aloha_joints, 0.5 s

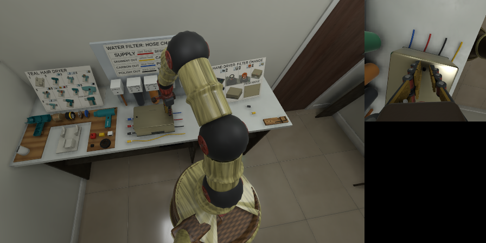R joints 8 23 36 89 0 32 88, 586 -81 129, 0 0 -100, -99 12 0, 20. Torso joints 418. Head -32 59. Camera 37 155 994, 44 -27 -86, -52 -85 0
[0.147, 0.393, 0.631, 1.552, -0.002, 0.558, 1.542, 0.15, 0.418, -0.551, 1.028]

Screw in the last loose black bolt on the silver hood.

[0.152, 0.395, 0.631, 1.548, 0.003, 0.561, 0.419, 0.15, 0.418, -0.551, 1.028]
